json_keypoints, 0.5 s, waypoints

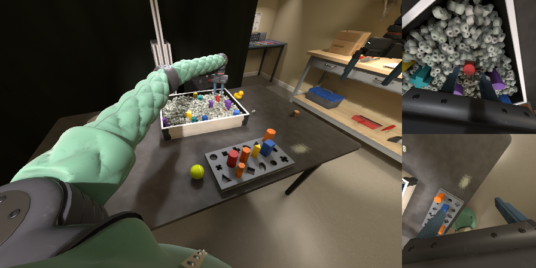R 834 -304 399, 0 0 -100, 0 -100 0, 110. L 1056 306 133, -17 -6 -98, -4 -100 7, 43. Base. Head 24 42. Camera 142 33 586, 67 30 -68, 41 -91 -1
{"right": {"points": [834.6, -304.3, 519.0, 834.4, -239.4, 399.0, 834.4, -369.4, 399.0]}, "left": {"points": [1077.3, 313.1, 251.2, 1055.0, 275.1, 135.3, 1057.7, 337.4, 131.2]}, "base": [0.0, 0.0, 0.000], "head": [0.423, 0.736]}

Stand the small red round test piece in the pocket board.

{"right": {"points": [834.8, -304.6, 518.8, 834.5, -239.6, 398.7, 834.5, -369.6, 398.8]}, "left": {"points": [1080.9, 313.8, 225.0, 1051.5, 274.2, 111.3, 1054.1, 336.5, 106.1]}, "base": [0.0, 0.1, 0.000]}
